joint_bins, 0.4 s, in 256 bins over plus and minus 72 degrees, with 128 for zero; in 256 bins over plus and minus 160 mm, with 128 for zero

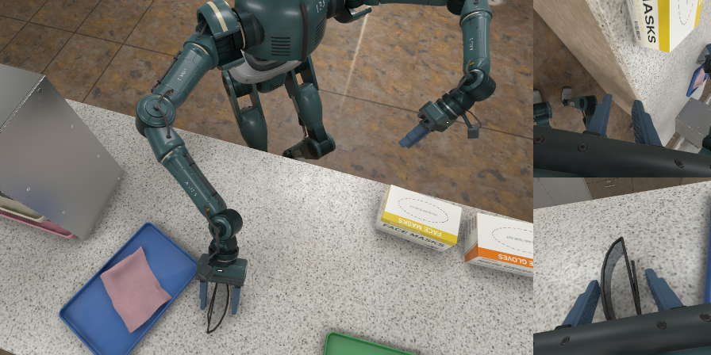R joints 100 53 -119 68 53 -47 -105, 665 -517 23, 62 -45 -64, -58 -81 1, 65. L joints 106 42 -108 83 -41 61 27, 529 113 95, -1 -66 -75, -1 -75 66, 29. Torso joints 342. Camera 806 -447 891, -40 19 -89, 46 89 -1

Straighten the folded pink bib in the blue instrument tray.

133 130 130 132 131 123 124 150 128 128 128 128 128 128 128 68 128
